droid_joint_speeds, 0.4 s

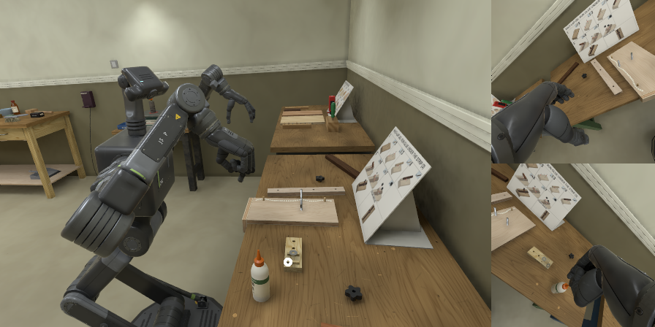R joints 118 71 -67 119 90 -101 47, 389 -309 1161, 0 0 -100, 100 -1 0, 0, tips 21 44 80, 17 48 124, 6 44 75, -10 40 66, -22 39 60. L joints 131 75 -78 124 96 -99 50, 356 305 1162, 0 0 -100, -100 0 0, 85, tips 15 3 125, 21 -96 126, 4 -97 125, -12 -96 122, -28 -97 106. Torso joints 248. Base. Camera 452 -987 1466, -6 93 -37, 100 4 -7

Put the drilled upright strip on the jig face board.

[0.00, 0.01, 0.00, 0.00, 0.00, 0.00, -0.01, 1.00, 0.000, 0.000, 0.000, 0.000, 0.000, 0.000, 0.000, 0.000, 0.000, 0.000, 0.000, 0.000, 0.000, 0.000, 0.000, 0.01, -0.01, 0.00, 0.01, 0.00, -0.01, 0.01, 0.12, 0.000, 0.000, 0.000, 0.000, 0.000, 0.000, 0.000, 0.000, 0.000, 0.000, 0.000, 0.000, 0.000, 0.000, 0.000, 0.000, 0.155, 0.155, -0.006]
